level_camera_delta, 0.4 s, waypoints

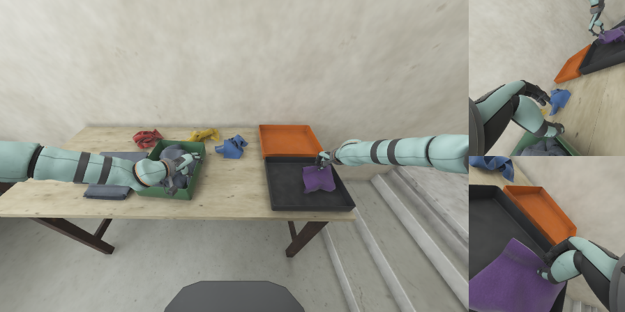R 386 539 473, -1 100 -3, 0 3 100, 1, tips 13 32 103, 18 46 105, 3 46 105. L -152 464 404, 25 90 35, -52 43 -74, 48, tips 13 -9 104, 17 -70 105, 4 -70 105. Base. Head 0 40. Camera 1426, 0 70 71, 100 0 0

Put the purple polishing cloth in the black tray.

R500520521499500499499t501509497i499494498m500498499 L500500500500500500499t500500500i500500500 B500500500
